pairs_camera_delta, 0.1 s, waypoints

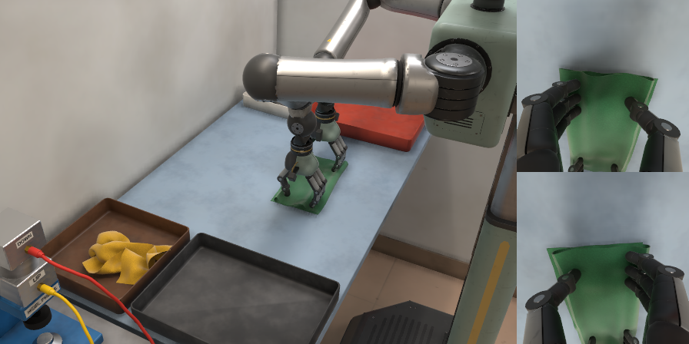R 202 -35 1668, 4 83 55, 90 21 -38, 66, tips 0 -43 145, 23 41 147, 0 41 147, -23 41 147. L 121 65 1522, 4 83 55, -90 -21 37, 66, tips 0 43 145, 23 -41 147, 0 -41 147, -23 -41 146. Base. Camera 933, 0 -83 -56

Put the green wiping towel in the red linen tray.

R: position x=+0 y=+3 z=+2 grip=-1 thumb thumb_x=+0 thumb_y=+0 thumb_z=+0 index index_x=+0 index_y=+0 index_z=+0 middle middle_x=+0 middle_y=+0 middle_z=+0 ring ring_x=+0 ring_y=+0 ring_z=+0 | L: position x=+0 y=+3 z=+2 rotation rx=+0.1 ry=-0.2 rz=+0.2 grip=-1 thumb thumb_x=+0 thumb_y=+0 thumb_z=+0 index index_x=+0 index_y=+0 index_z=+0 middle middle_x=+0 middle_y=+0 middle_z=+0 ring ring_x=+0 ring_y=-1 ring_z=+0 | base forward=+0 left=+0 turn_left=+0.0
